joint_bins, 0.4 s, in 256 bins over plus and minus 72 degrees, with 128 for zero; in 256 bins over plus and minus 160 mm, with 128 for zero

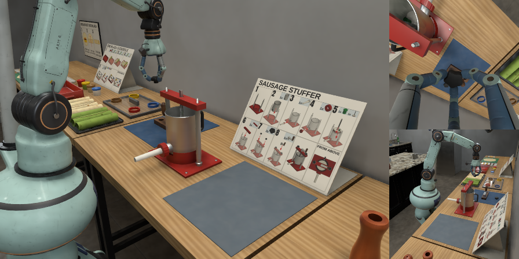R joints -17 8 98 -2 66 -75, 427 125 278, 0 0 -100, -5 100 0, 32, tips 0 -24 146, 21 12 146, -21 12 146. Torso joints 277. Base. Camera -196 -913 566, 57 72 -40, 78 -62 -3

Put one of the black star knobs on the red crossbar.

142 122 128 130 134 92 31 128 128 128 128 128 128 128 128 128 128 128 128 128
